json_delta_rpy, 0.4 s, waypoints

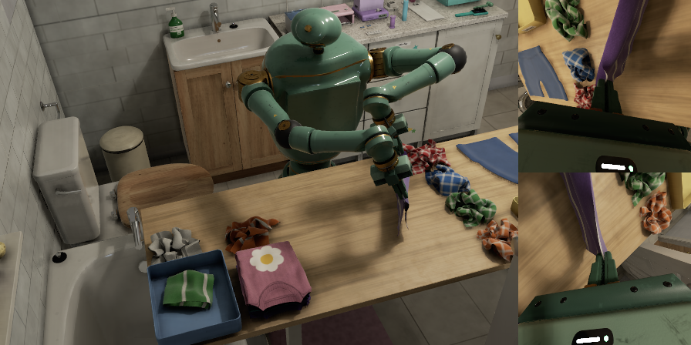R 651 71 178, 17 38 -91, 37 83 42, 3. L 449 160 180, 17 39 -91, -36 -83 -42, 3. Base. Camera 1736 -583 1243, -77 16 -62, 26 96 -7

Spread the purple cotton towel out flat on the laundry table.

{"right": {"position": {"x": -6.8, "y": -17.2, "z": -26.2}, "rotation": {"roll": 5.4, "pitch": -2.2, "yaw": -0.2}, "grip": 0.04}, "left": {"position": {"x": -6.9, "y": -16.8, "z": -28.4}, "rotation": {"roll": 5.4, "pitch": -2.0, "yaw": -0.3}, "grip": 0.04}, "base": {"forward": 0.1, "left": 0.0, "turn_left": 0.0}}
